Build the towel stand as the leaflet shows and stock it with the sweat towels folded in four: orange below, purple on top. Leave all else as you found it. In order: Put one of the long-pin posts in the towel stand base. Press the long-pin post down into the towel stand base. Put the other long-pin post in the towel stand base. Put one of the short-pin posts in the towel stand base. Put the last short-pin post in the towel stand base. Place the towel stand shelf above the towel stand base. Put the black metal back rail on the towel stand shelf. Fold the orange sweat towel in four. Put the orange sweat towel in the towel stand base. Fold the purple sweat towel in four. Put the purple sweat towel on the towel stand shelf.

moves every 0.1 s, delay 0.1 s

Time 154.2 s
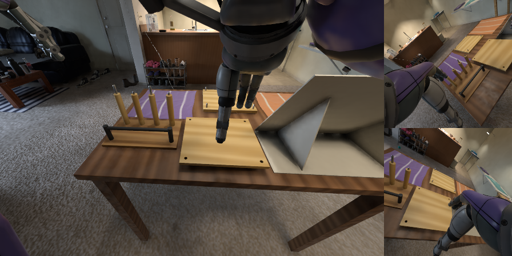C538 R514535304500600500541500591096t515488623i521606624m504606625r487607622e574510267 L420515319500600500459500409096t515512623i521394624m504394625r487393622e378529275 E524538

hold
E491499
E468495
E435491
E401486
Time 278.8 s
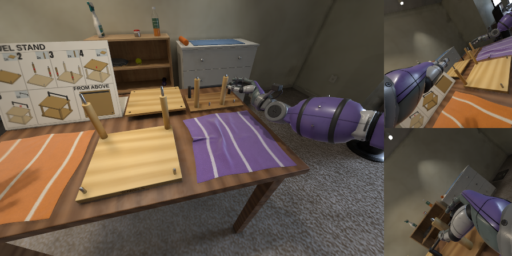C540 R540559393414499551551495586047t515515625i522578625m504578626r487578622e600539286 L387537290518593534456538419029t556396574i527357597m505347602r483355598e375539194 E488540

R492499505
R492499505
R491499504
R492500503
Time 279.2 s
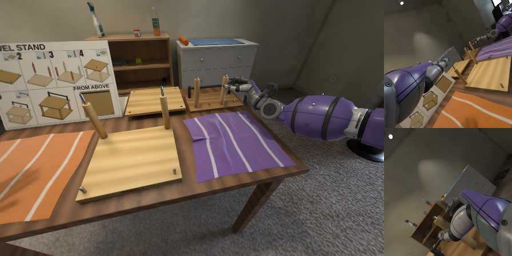C540 R537559395414499551551495586047t515515625i522578625m504578626r487578622e598540288 L387537290518593534456538419029t556396574i527357597m505347602r483355598e375539194 E488540

R494500503
R496500502
R497500502
hold
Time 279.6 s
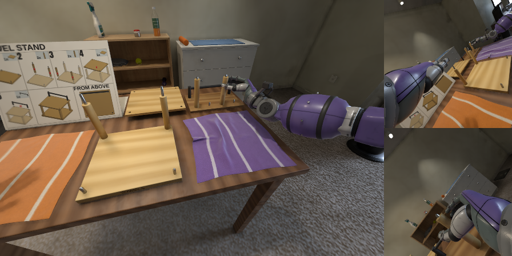C540 R534559396414499551551495586047t515515625i522578625m504578626r487578622e596540290 L387537290518593534456538419029t556396574i527357597m505347602r483355598e375539194 E488540

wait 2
Rt500507499i499495500m500494499r500494500
hold
Rt500506500i500495500m500495500r500494500
Rt500503500i500496500m500496500r500494500
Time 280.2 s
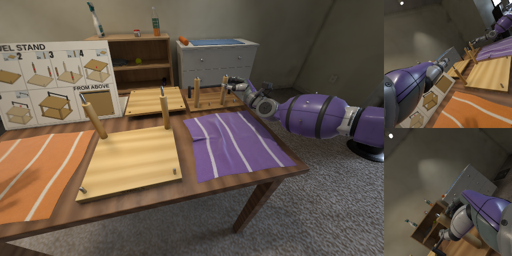C540 R534559396414499551551495586038t515520624i521574625m504573625r487574622e596540290 L387537290518593534456538419029t556396574i527357597m505347602r483355598e375539194 E488540

Rt499503500i500496500m500496500r500494500
Rt499504500i500496500m500495500r500494500
Ri500496500m500496500r500494500
Rt500504500i500496500m500496500r500494500
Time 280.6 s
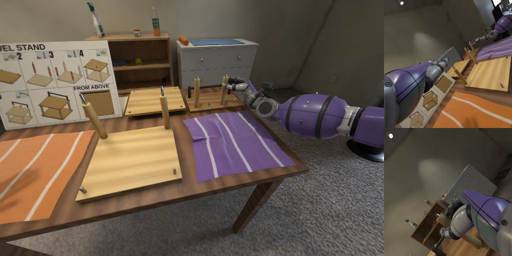C540 R534559396414499551551495586028t515525624i521569625m504567625r487566622e596540290 L387537290518593534456538419029t556396574i527357597m505347602r483355598e375539194 E488540

Rt500504500i500496500m500495500r500494500
Rt500504500i500496500r500494499
Rt500502500i500496500m500495500r500499499
Rt500499500i500496500m500495500
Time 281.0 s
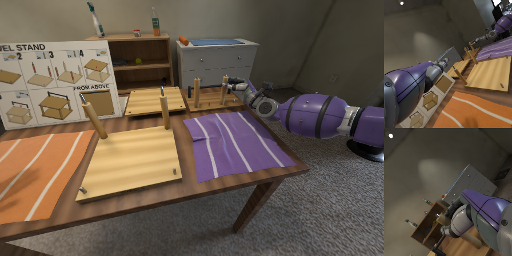C540 R534559396414499551551495586020t515528625i521564625m504562625r487560622e596540290 L387537290518593534456538419029t556396574i527357597m505347602r483355598e375539194 E488540

Ri500495500m499500500
Ri500495500m500501500
Rt500504500i500499500m500499500
Rt501512498i500497499m501496499
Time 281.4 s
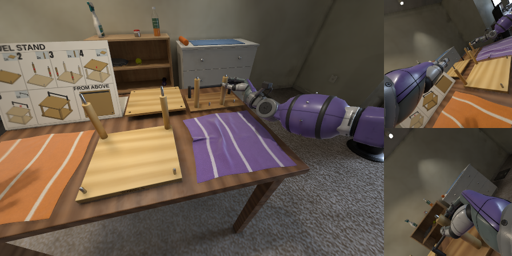C540 R534559396414499551551495586020t515526625i521560626m504561625r487560621e596540290 L387537290518593534456538419029t556396574i527357597m505347602r483355598e375539194 E488540

Rt502519495i500493497m500494498r500499500
R500499500t502521493i499489495m500493497r500498499
R500497500i499489496
R500495500i499488496m501492497r501497499
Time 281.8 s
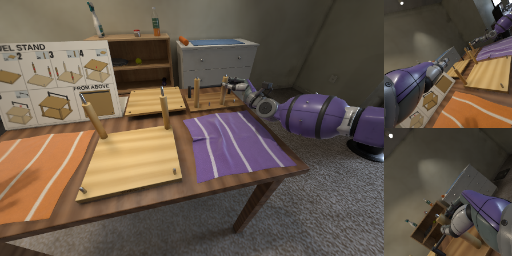C540 R534558396414500551551495586016t515529624i521561625m504560626r487560621e596540290 L387537290518593534456538419029t556396574i527357597m505347602r483355598e375539194 E488540

R500493500r501498500
R499491500t501519494
R499490500
R499489500
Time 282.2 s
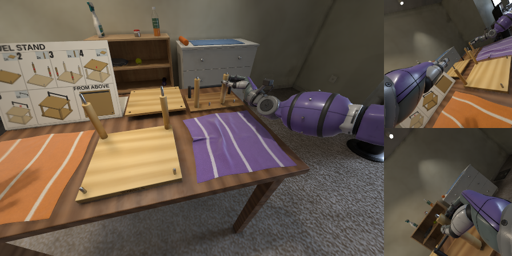C540 R534556396414500551551495586016t515529624i521560625m504560626r488560621e596539290 L387537290518593534456538419029t556396574i527357597m505347602r483355598e375539194 E488540

R500489500
R502489495
R507488486
R509489475500498500500
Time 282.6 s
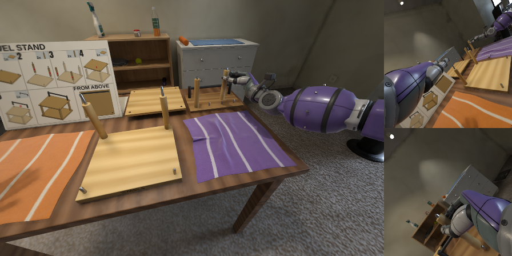C540 R534551395414500551551495586016t515529624i521560625m504560626r488560621e599535287 L387537290518593534456538419029t556396574i527357597m505347602r483355598e375539194 E488540

R508490467500495501500
R503493464500492501500
R496495462501488500500
R488496463501486500500
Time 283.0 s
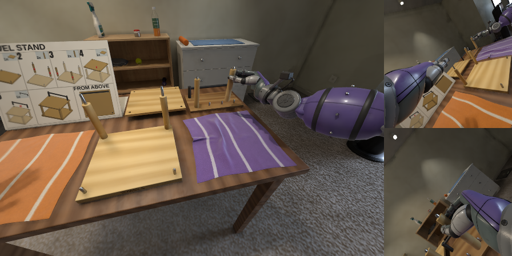C540 R537547383411499546546496589016t515529624i521560625m504560626r488560621e607534279 L387537290518593534456538419029t556396574i527357597m505347602r483355598e375539194 E488540

R481497462501485500500e511500485
R476497463500485500500
R476497465500486500500
R477497465500487501500
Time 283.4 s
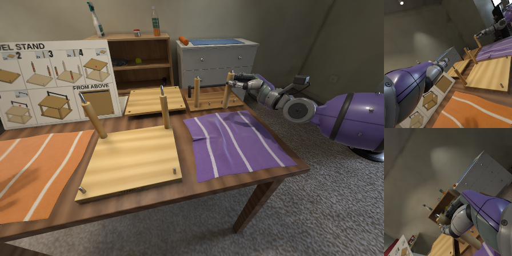C540 R528545364403499525525495597016t515529624i521560625m504560625r488560621e612534271 L387536290518593533456538419029t556396574i527357597m505347602r483355598e375539194 E488540

R476499464500487501500
R474499465501488500500r500497499
R471499467501488500500
R469499468500488500500
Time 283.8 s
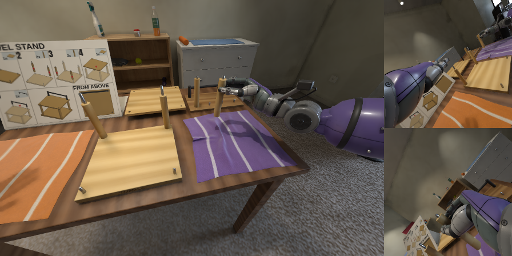C540 R520544351400498509509494599016t515529624i521560625m504560625r488559621e613534269 L387536290518593534456538419029t556396574i527357597m505347602r483355598e375539194 E488540

R467500466500488500500
R468500467500488500500
R466500469500488500500e493498512
R465500472500489500500
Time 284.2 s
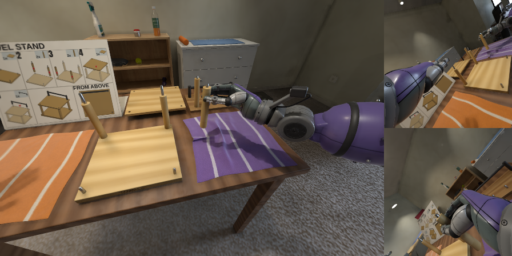C540 R506544336400498492492494600016t515529624i521560625m504559625r488559621e612535271 L387536290518593534456538419029t556396574i527357597m505347602r483355598e375539194 E488540

R465500473500490500500
R464500474500491500500
R462499475500492500500
R461499476500493500500
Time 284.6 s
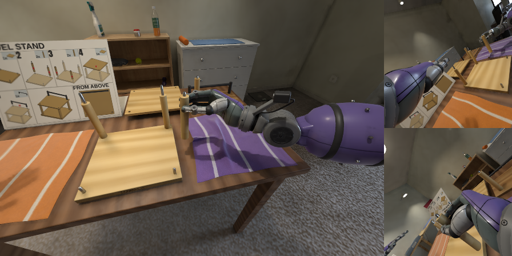C540 R491544324403498478478494597016t515529624i521560625m504559625r488559621e608536278 L387536290517593534456538419029t556396574i527357597m505347602r483355598e375539194 E488540

R461501476500494500500
R462502477500494500500e473490526
R461502477500494499500
R462502478500494499500
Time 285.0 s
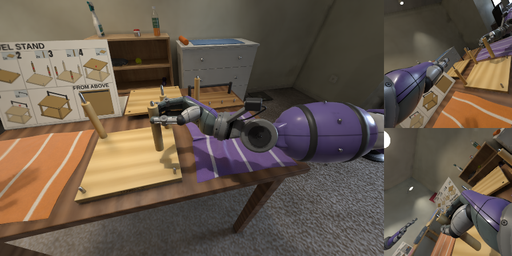C540 R473545313406498467467494594016t515529624i521560625m504559625r488559621e594534292 L387537290517593534456538419029t556396574i527357597m505347602r483355598e375539194 E488540

R461503478500494500500
R461502479500494500500
R461502478500495500500
R462503478500495500500
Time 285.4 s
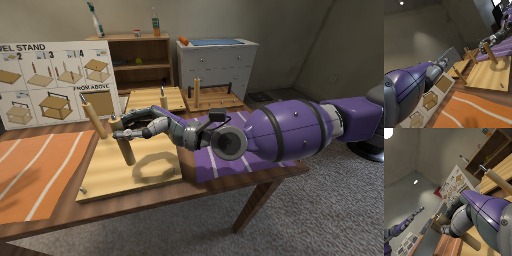C540 R458546305409498460460495591016t515529624i521560625m504559625r488559621e583533300 L387537290517593533456538419029t556396574i527357597m505347602r483355598e375539194 E488540

R462506479500495500500e457497516
R463506481500496500500e457498514
R468504484500497500500
R475503488500497500500
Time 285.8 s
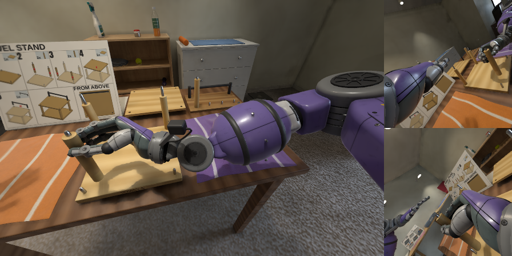C540 R442548296412498453453494588016t515529624i521560625m504559625r488559621e565532307 L387537290517593533456538419029t556396574i527357597m505347602r483355598e375539194 E488540

R482501492 L500499500
R489501495
hold
hold
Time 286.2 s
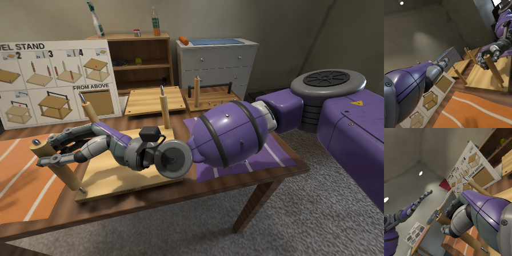C540 R434548292413498451451494587016t515529624i521560625m504559625r488559621e556532308 L387536290517593534456538419029t556396574i527357597m505347602r483355598e375539194 E488540

Rt499519494i500489496
hold
hold
R500501500502500498500
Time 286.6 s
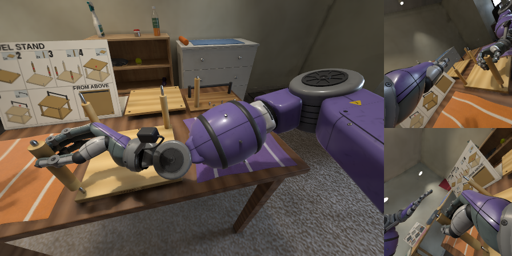C540 R434548291413498451451494587016t515529624i521560625m504559625r488559621e556532308 L387536290518593534456538419029t556396574i527357597m505347602r483355598e375539194 E488540

R500502501503500498500
R499502501502499498500
R499503500
R500503500500500500500
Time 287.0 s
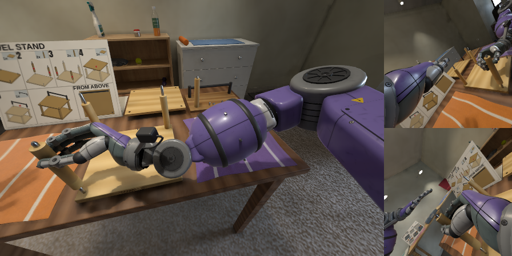C540 R434549292413501451451493587016t515529624i521560625m504559625r488559621e555531308 L387536290518593534456538419029t556396574i527357597m505347602r483355598e375539194 E488540

R500504500
R500503500
R500504500
R500504500
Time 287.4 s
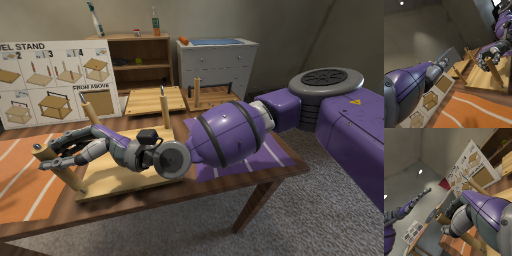C540 R434550292413501451451493587016t515529624i521560625m504559625r488559621e555532308 L387536290518593534456538419029t556396574i527357597m505347602r483355598e375539194 E488540

R500505500
R500505500
R500506500
R500506500
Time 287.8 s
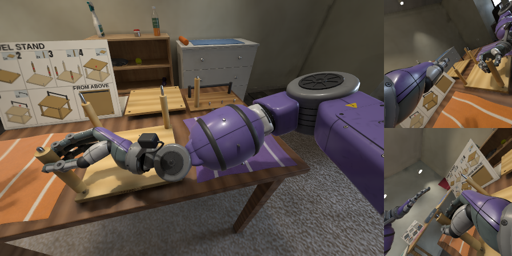C540 R434553292413501451451493587016t515529624i521560625m504559625r488559621e555534308 L387536290518593534456538419029t556396574i527357597m505347602r483355598e375539194 E488540

R500506500
R500506500
R500506500
R500505500
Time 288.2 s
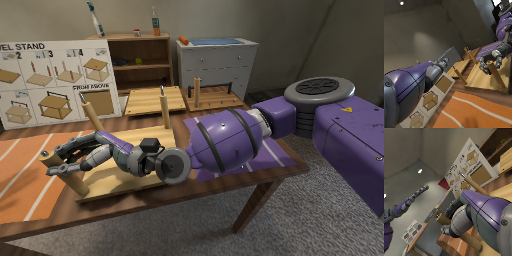C540 R434555292413501451451493587016t515529624i521560625m504559625r488559621e555536308 L387536290518593534456538419029t556396574i527357597m505347602r483355598e375539194 E488540

R500504500
R500503500
hold
hold
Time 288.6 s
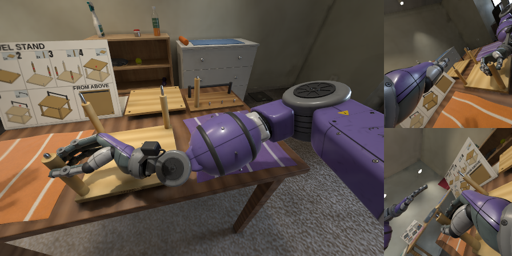C540 R434557292413501451451493587016t515529624i521560625m504559625r488559621e555538308 L387536290518593534456538419029t556396574i527357597m505347602r483355598e375539194 E488540

R500501500t499510498i500495499m500497499r500499499
R500500499t499500500i500499500m500499500r500500501
Rt500499500i500501500m500501500r500501500
Rt500499500i500502500m500502500r500502500
Rt500499500i500502500m500503500r500503500
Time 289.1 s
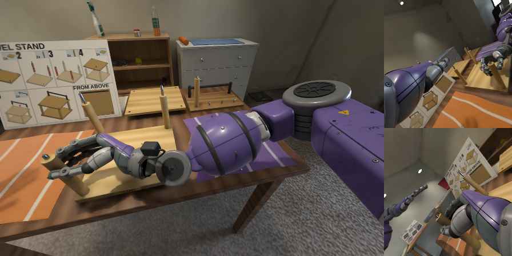C540 R434556291413501451451493587020t516526625i521562626m504561626r488560621e555537308 L387536290518593534456538419029t556396574i527357597m505347602r483355598e375539194 E488540

Rt500498500i500503500m500503500r500503500
Rt500493500i500509500m500510500r500510500
Rt500488500i500514500m500514500r500513500
Rt500491500m500513500r500511500
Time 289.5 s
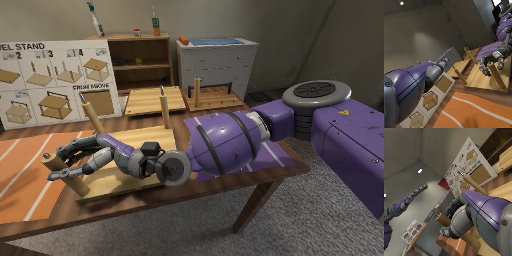C540 R434557291413501451451493587031t515522625i521568626m504568626r488567621e555537308 L387536290518593534456538419029t556396574i527357597m505347602r483355598e375539194 E488540

Rt500496500r500508500
R502500501i500502500
R509498506r500503500
R518496512
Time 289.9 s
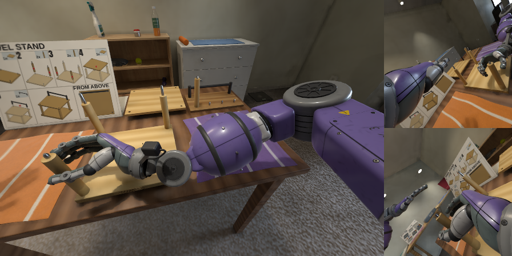C540 R434556292413501451451493587047t515516625i521577626m504578626r488577622e555537308 L387536290518593534456538419029t556396574i527357597m505347602r483355598e375539194 E488540

R528495517
R534495520500501500500
R539495521499503500500e542499487
R541496519499505500500
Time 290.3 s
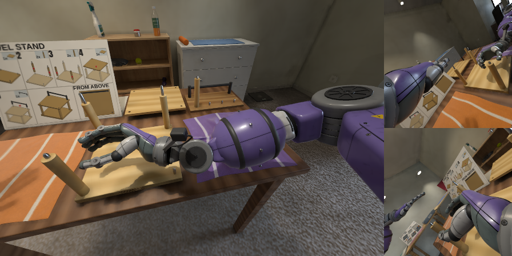C540 R447554299412501452452493587047t515516625i521577626m504578626r488578622e568538305 L387536290518593534456538419029t556396574i527357597m505347602r483355598e375539194 E488540

R540497517498505500500
R540498517498505500500
R541497517498506499500
R542497517498506499500
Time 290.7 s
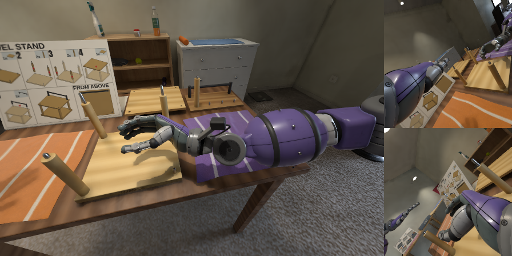C540 R464553307409500459459496591047t515516625i521577626m504578626r488578622e586538297 L387536290518593534456538419029t556396574i527357597m505347602r483355598e375539194 E488540

R540498517498506500500e534503472
R539500518498506500500e530503472
R539500519498506500500e527500473
R539501520498506500500e523497474
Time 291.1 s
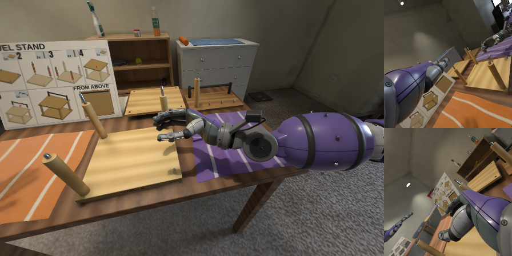C540 R481553315405500468468499595047t515516625i521577626m504578626r488578622e601539286 L387537290518593534456538419029t556396574i527357597m505347602r483355598e375539194 E488540

R539500522499509500500e521495475
R538501522500511500500
R538502524500513500500
R539501527500513500500
